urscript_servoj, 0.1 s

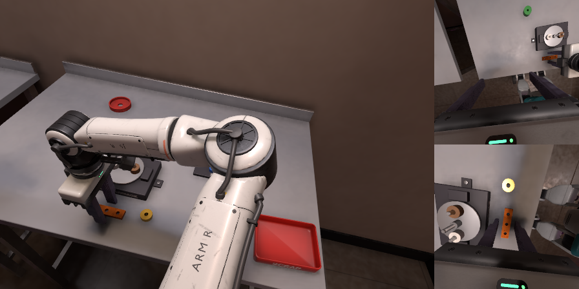R joints 107 11 -107 102 -76 74 -4, 383 7 895, 0 0 -100, -100 -1 0, 44. L joints -21 135 47 101 134 -96 40, 381 269 1147, 0 0 -100, 0 -100 0, 128. Torso joints 325. Base. Camera 126 -269 1470, 69 7 -72, 21 -97 10
servoj([1.8626, 0.1871, -1.8640, 1.7745, -1.3269, 1.2913, -0.0723]) # right
rq_move(167) # right
servoj([-0.3669, 2.3568, 0.8203, 1.7609, 2.3425, -1.6790, 0.7030]) # left
rq_move(0) # left
set_torso([0.325])
set_base([0.000, 0.000, 0.0000])

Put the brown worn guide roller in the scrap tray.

servoj([1.8717, 0.1895, -1.8546, 1.7743, -1.3165, 1.3017, -0.0751]) # right
set_base([0.000, 0.000, -0.0001])
